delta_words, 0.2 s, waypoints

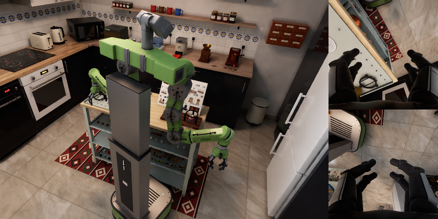R 391 1020 859, -3 100 -10, 98 1 -22, 31, tips 18 -24 147, 18 23 146, -18 24 147, -18 -24 146. L -502 976 1465, -1 100 0, -83 0 -56, 109, tips 19 63 147, 18 -63 147, -18 -62 147, -18 63 147. Base. Camera 1109, 3 58 82, 100 -6 0

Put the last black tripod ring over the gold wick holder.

R left 5 up 3 tipaway 0 close 1t500500500i500499500m500500500r500500500 L left 5 down 2 tipaway 0 close 1t500500500i500500500m500500500r500500500 B479534466
